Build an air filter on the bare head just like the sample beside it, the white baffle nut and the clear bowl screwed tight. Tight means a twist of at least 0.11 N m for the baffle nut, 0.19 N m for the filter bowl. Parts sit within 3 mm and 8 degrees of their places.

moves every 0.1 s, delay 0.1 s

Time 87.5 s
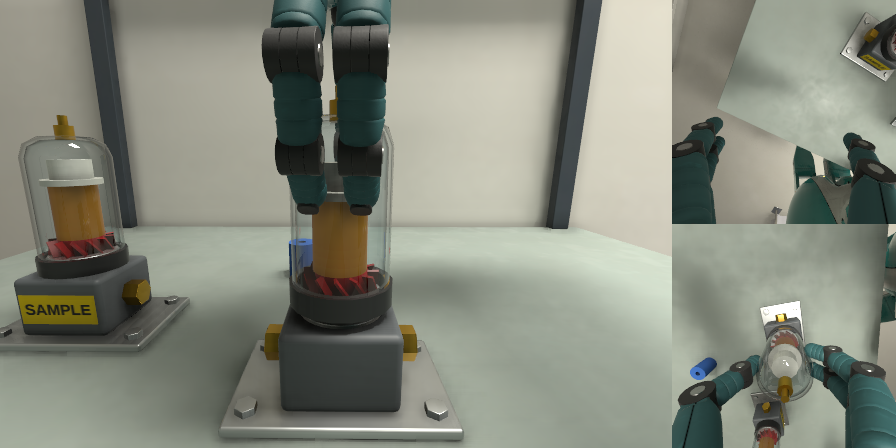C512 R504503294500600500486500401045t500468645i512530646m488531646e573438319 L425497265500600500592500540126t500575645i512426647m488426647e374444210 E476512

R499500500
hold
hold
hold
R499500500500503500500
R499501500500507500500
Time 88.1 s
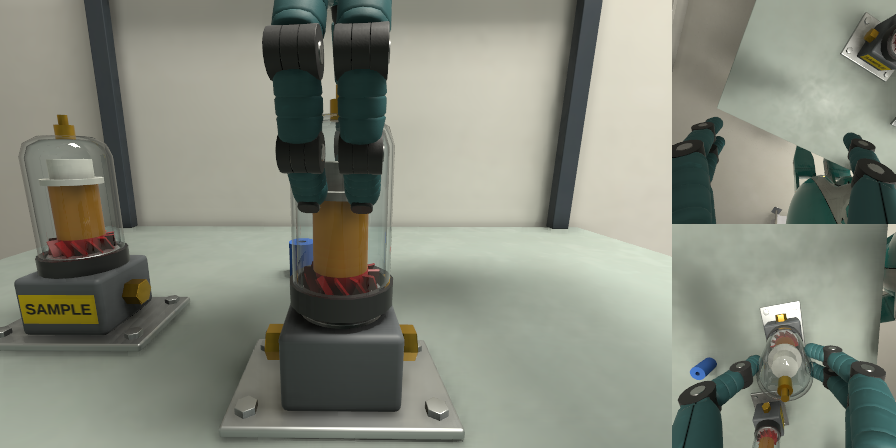C512 R504503294500600500485500401045t500468645i512530646m488531646e573438319 L425497265500600500592500540126t500575645i512426647m488426647e374444210 E476512

R499501500500513500500
R499501500500520500500
R500501500500530500500
R500501500500537500500
R500501500500533500500
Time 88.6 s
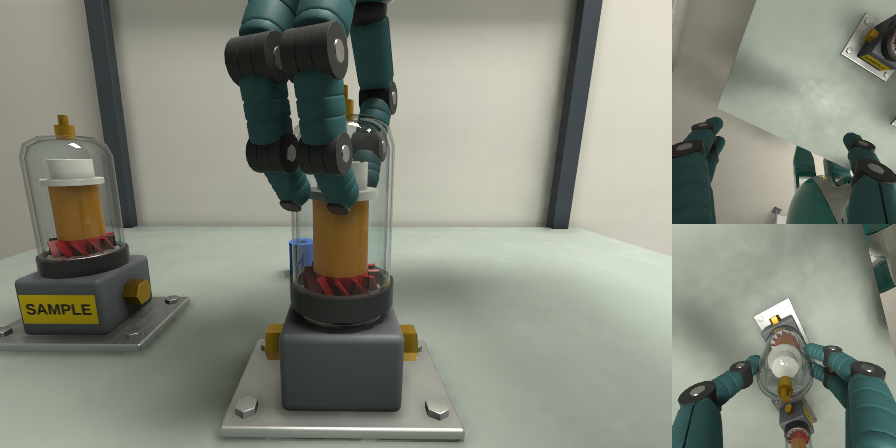C512 R504503294500600500451500413045t500468645i512530646m488531646e574437319 L425497265500600500592500540126t500575645i512426647m488426647e374444210 E476512

R500501500500525500500e500493497
R500501500500514500500
hold
R499501500500501500500
hold
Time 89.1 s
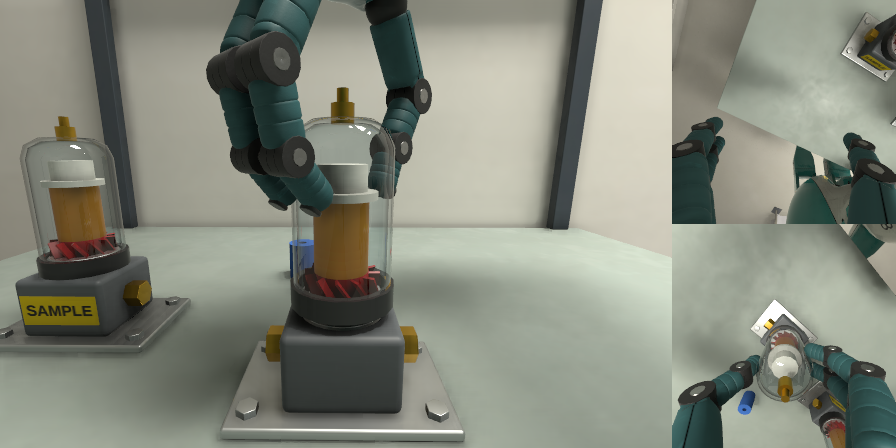C512 R504504294500600500427500432045t500468645i512530646m488531646e574435317 L425497265500600500592500540126t500575645i512426647m488426647e374444210 E476512

R500500500
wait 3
Rt500520494i500485496m500484496
R500501500t500509498i500494499m500493499
R500501500500498500500t500499500i500501500m500501500
R500501500500494500500t500498500i500502500m500502500
R500501500500484500500t500497500i500503500m500503500
R499501500500472500500t500497500i500504500m500504500
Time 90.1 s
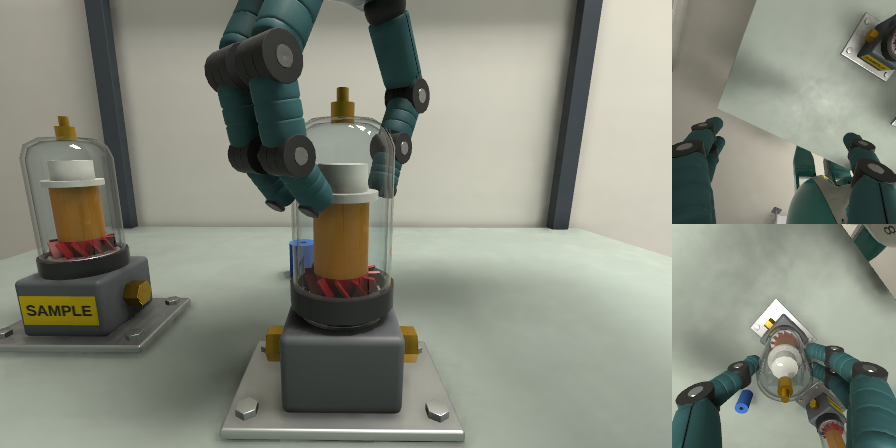C512 R504504294500600500431500427050t500466645i512532646m488534646e574435318 L425497265500600500592500540126t500575645i512426647m488426647e374444210 E476512

R499500500501459500500t500493500i500507500m500506500
R499500500501449500500e499506503
R500500500500445500500t500496500
R500500500500444499500
R500500500500444499500
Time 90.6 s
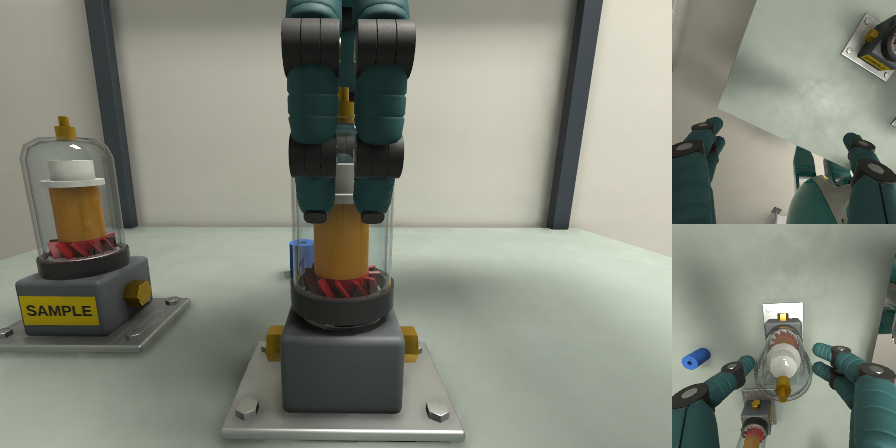C512 R504504294500600500509500400063t500459645i512539646m488539646e573439319 L425497265500600500592500540126t500575645i512426647m488426647e374444210 E476512

R500500500500444500500e499506502
R500500500500444500500
R500500500501444500500
R499500500500444500500
R499500500500444500500
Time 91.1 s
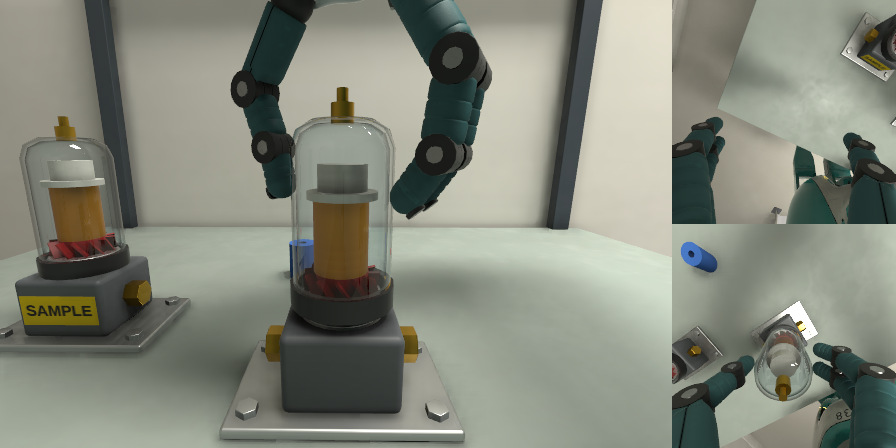C512 R504504294500600500590500457063t500459645i512539646m488539646e573444321 L425497265500600500592500540126t500575645i512426647m488426647e374444210 E476512

R500500500500444500500e498507502
R500500499501444500500
R500500499500444500500
R500501500500444500500e499510503
R500500500500445500500
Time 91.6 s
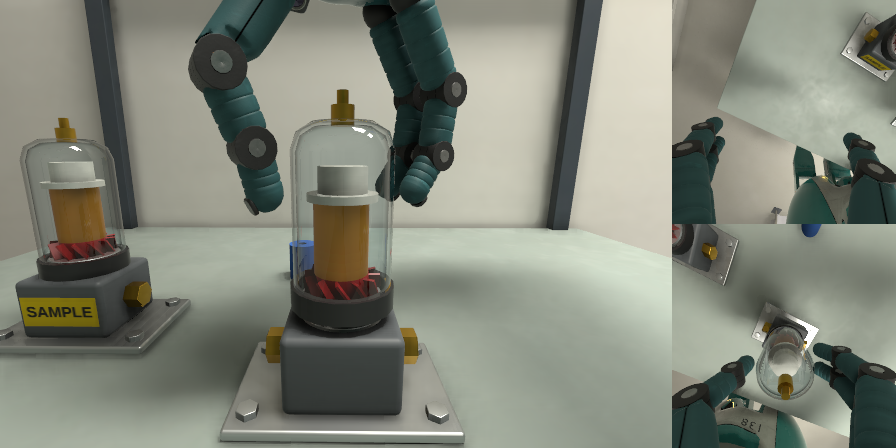C512 R504504293500600500588500547063t500459645i512539646m488539646e572449323 L425497265500600500592500540126t500575645i512426647m488426647e374444210 E476512

R500500500500445500500
R500500500500444500500e498508502
R500500500501444500500
R500500500501444500500
R500500500500446500500e498509502
